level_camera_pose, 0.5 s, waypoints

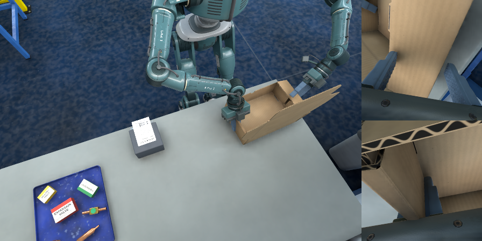R 239 852 354, 17 90 -40, 92 0 39, 9. L 506 791 483, -55 71 -44, 66 69 29, 72. Base. Camera 876, -1 91 42, 100 1 0
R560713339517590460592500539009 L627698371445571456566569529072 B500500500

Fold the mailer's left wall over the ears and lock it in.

R560714338518589458592500539000 L617698364478587457584539537064
